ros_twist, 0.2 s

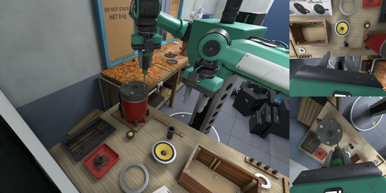R 581 49 365, 0 0 -100, -97 23 0, 29. L 505 284 297, 0 0 -100, 20 -98 0, 50. Base. Camera 837 516 602, -39 -69 -61, -88 46 4

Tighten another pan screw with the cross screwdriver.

right_twist: {linear: {x: -0.009, y: 0.001, z: 0.000}, angular: {x: 0.00, y: 0.00, z: -1.93}}
right_gripper: {position: 0.000}
left_twist: {linear: {x: 0.000, y: 0.000, z: 0.000}, angular: {x: 0.00, y: 0.00, z: 0.00}}
left_gripper: {position: 0.050}
cmd_vel: {linear: {x: 0.000, y: 0.000}, angular: {z: 0.00}}
